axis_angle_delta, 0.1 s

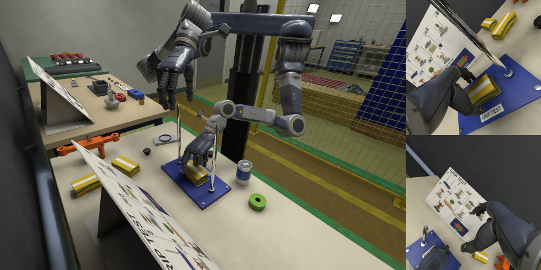R 585 -37 333, 11 9 -99, 99 -9 10, 83, tips 15 -3 124, 23 93 125, 6 97 125, -10 40 66, -22 39 60. L 515 -17 55, 16 7 -99, -88 46 -11, 69, tips 15 -5 125, 24 -89 125, 6 -89 125, -10 -41 61, -21 -39 57. Base. Camera 1007 198 517, -80 -31 -51, -39 92 5

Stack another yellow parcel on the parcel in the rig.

right position: 0.0 -2.9 -2.5; rotation: -0.12 -0.99 -0.08 6.3; gripper: 7.6; thumb: 0.0 0.5 0.0; index: 0.0 -0.2 0.0; middle: 0.0 -0.5 0.0; ring: 0.0 0.0 0.0; little: 0.0 0.1 0.1
left position: -1.3 2.6 2.9; rotation: -0.83 -0.38 0.41 1.2; gripper: 7.2; thumb: 0.0 0.2 0.0; index: 0.0 -0.2 0.0; middle: 0.0 -0.2 0.0; ring: 0.0 0.2 0.3; little: 0.0 0.0 0.1
base: 0.0 0.0 0.0
